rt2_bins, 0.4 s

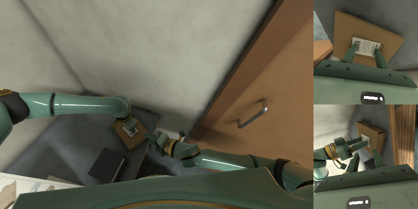R 311 14 905, 53 71 -47, -28 -38 -88, 40. L 394 118 855, 0 0 -100, 73 69 0, 54. Base. Head -5 54. Camera 118 -7 1432, 59 -5 -81, -9 -100 0

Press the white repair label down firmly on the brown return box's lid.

0 126 124 129 128 128 128 163 127 128 122 128 128 128 131 128 128 128 128 128
